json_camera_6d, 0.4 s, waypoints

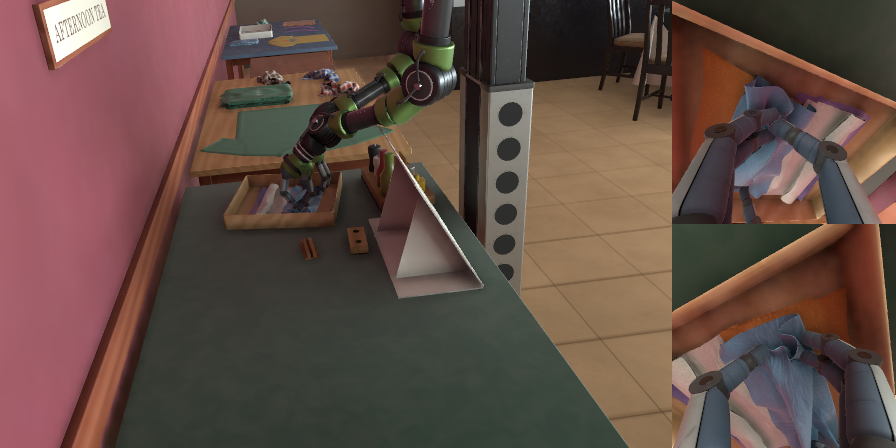R -72 -112 1943, 6 90 43, 91 13 -39, 34, tips 0 -25 145, 12 27 146, -12 25 146. L -117 -57 1782, -10 86 50, -98 2 -22, 0, tips 0 -3 143, 12 -14 147, -12 -15 144. Base. Camera 743, -7 -90 -42
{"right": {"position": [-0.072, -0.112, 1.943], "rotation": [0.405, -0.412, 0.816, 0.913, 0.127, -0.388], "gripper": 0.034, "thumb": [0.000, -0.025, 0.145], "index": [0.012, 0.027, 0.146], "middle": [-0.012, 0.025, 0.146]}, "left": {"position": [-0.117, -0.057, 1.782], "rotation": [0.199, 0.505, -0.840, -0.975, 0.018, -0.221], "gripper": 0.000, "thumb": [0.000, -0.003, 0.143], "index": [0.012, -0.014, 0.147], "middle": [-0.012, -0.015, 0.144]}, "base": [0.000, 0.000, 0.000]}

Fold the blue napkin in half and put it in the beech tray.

{"right": {"position": [-0.071, -0.110, 1.945], "rotation": [0.390, -0.417, 0.821, 0.919, 0.124, -0.374], "gripper": 0.007, "thumb": [0.000, -0.011, 0.142], "index": [0.012, 0.015, 0.145], "middle": [-0.012, 0.012, 0.144]}, "left": {"position": [-0.117, -0.057, 1.783], "rotation": [0.200, 0.505, -0.840, -0.975, 0.018, -0.221], "gripper": 0.000, "thumb": [0.000, -0.015, 0.135], "index": [0.012, 0.002, 0.140], "middle": [-0.012, -0.008, 0.142]}, "base": [0.000, 0.000, 0.000]}
